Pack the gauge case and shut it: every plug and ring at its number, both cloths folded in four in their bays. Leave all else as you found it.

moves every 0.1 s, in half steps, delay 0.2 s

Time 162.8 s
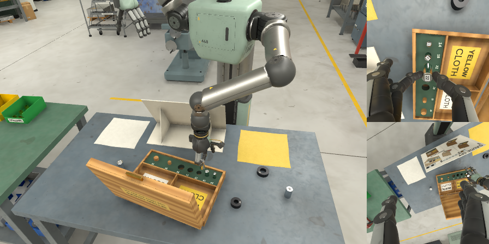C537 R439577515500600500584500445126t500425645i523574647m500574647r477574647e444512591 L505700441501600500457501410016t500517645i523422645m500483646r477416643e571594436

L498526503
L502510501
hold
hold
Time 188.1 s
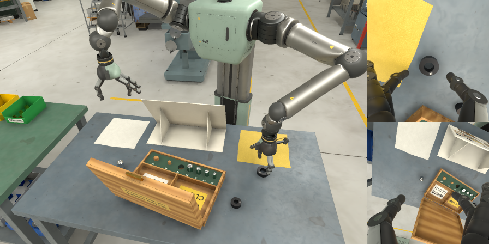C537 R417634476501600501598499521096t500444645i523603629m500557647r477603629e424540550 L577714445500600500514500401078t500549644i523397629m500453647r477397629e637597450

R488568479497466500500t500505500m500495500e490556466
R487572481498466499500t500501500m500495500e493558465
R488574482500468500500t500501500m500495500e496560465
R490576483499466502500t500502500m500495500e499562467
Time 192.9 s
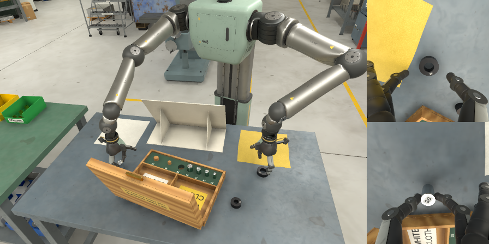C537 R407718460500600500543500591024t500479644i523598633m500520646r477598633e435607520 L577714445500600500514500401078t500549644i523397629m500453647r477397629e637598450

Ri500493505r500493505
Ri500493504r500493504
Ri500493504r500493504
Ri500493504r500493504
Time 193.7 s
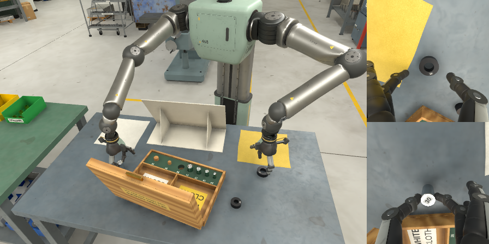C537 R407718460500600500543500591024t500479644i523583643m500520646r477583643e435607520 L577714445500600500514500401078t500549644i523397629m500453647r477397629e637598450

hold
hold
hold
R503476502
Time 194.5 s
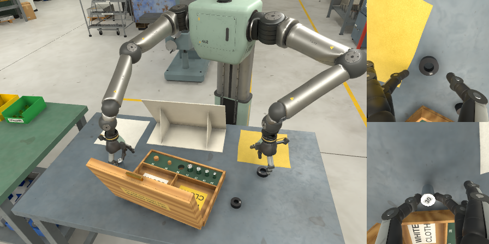C537 R407713461499600500543500590024t500479644i523580644m500520646r477580644e431602522 L577714445500600501514501401078t500549644i523397629m500453647r477397629e637598450

R557456497
R573478494
R580488491
R583494494
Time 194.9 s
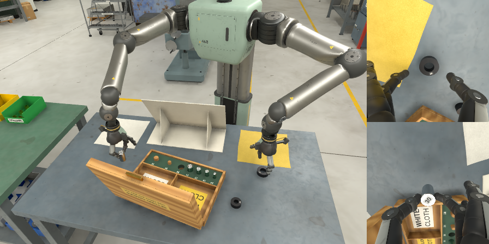C537 R414700459500600500543500590024t500479644i523580644m500520646r477580644e427592525 L577714445500600500514500401078t500549644i523397629m500453647r477397629e637598450

R583496498501500498500
R586496498
R585496495
R583494494
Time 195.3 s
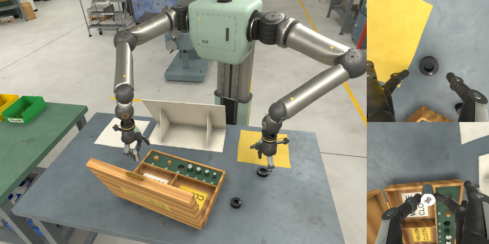C537 R432699457500600501543500590024t500479644i523580644m500520646r477580644e429591523 L577714445500600501514501401078t500549644i523397629m500453647r477397629e637598450

R581496494
R579494493
R579492493
R582492492
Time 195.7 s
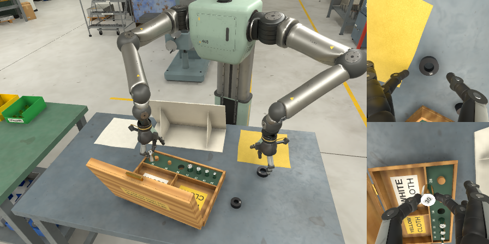C537 R450698455500600501543499590024t500479644i523580644m500520646r477580644e433592519 L577714445500600500514500401078t500549644i523397629m500453647r477397629e637598450

R582496492
R581496494e545502471
R577500496e545504471
R558520498e540520479
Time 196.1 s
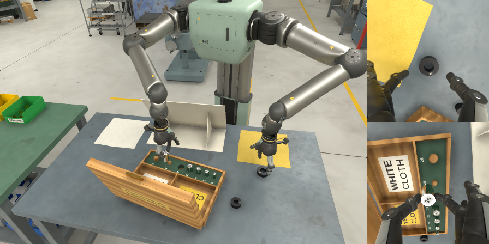C537 R468698453500600501543499590024t500479644i523580644m500520646r477580644e441593514 L577714445500600500514500401078t500549644i523397629m500453647r477397629e637598450

R540536502e533530485
R518534503e523524492
R505526504
R498514503
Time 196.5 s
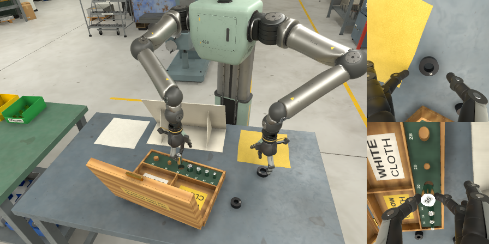C537 R482703452500600501543499590024t500479644i523580644m500520646r477580644e450598509 L577714445500600500514500401078t500549644i523397629m500453647r477397629e637598450

hold
hold
hold
hold
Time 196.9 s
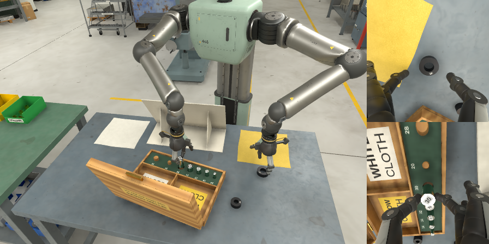C537 R482707452500600501543499590024t500479644i523580644m500520646r477580644e450599509 L577714445500600500514500401078t500549644i523397629m500453647r477397629e637598450

hold
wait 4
R499496502
hold
hold
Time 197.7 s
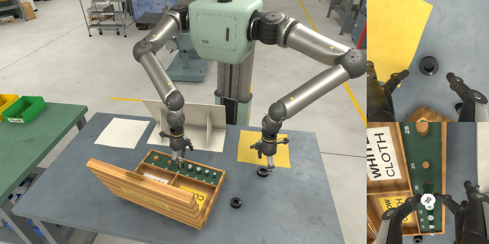C537 R482706452500600501543499590024t500479644i523580644m500520646r477580644e450599509 L577714445500600500514500401078t500549644i523397629m500453647r477397629e637598450

hold
R499498504
R501500506500500503500
hold
R500500503500500503500
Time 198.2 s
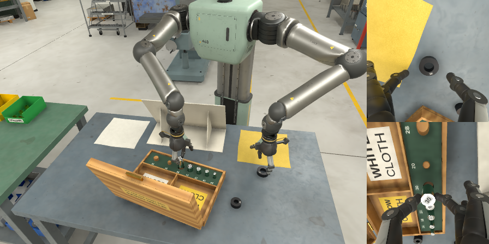C537 R481707452499600501543499590024t500479644i523580644m500520646r477580644e451599508 L577714445500600500514500401078t500549644i523397629m500453647r477397629e637598450

R498500503
R499500504
R498502506
R499504504
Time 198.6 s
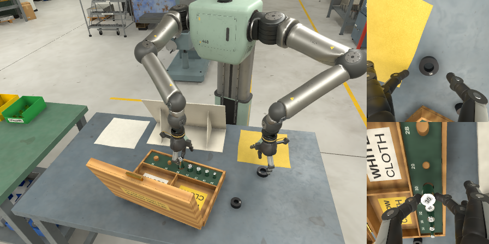C537 R482707452498600501543500590024t500479644i523580644m500520646r477580644e452600508 L577714445500600500514500401078t500549644i523397629m500453647r477397629e637598450

R499506504
R502508504
R500508503
R498508503
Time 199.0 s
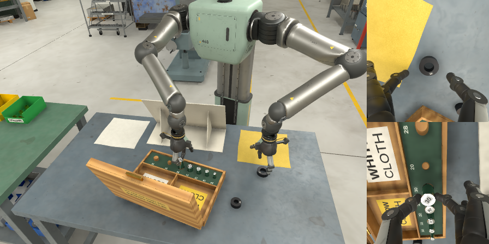C537 R482709452498600501543499590024t500479644i523580644m500520646r477580644e452600508 L577714445500600500514500401078t500549644i523397629m500453647r477397629e637598450

R498508503
R499508504
R502506504
R502506504
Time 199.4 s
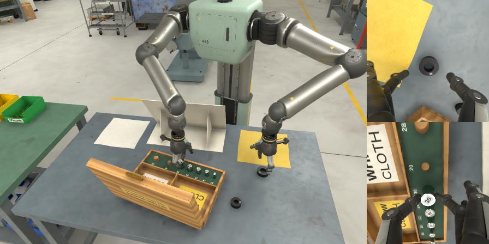C537 R481712452498600501543500590024t500479644i523580644m500520646r477580644e453602508 L577714445500600500514500401078t500549644i523397629m500453647r477397629e637598450

R499508504
R499508504
R500506503
R500506503
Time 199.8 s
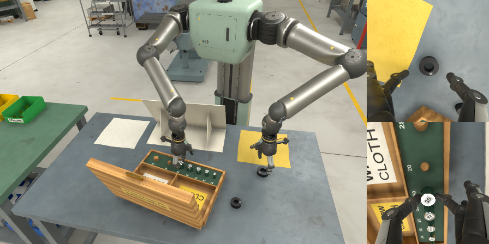C537 R482714452498600501543500590024t500479644i523580644m500520646r477580644e453604508 L577714445500600500514500401078t500549644i523397629m500453647r477397629e637598450

R499504502
R500496503
hold
hold
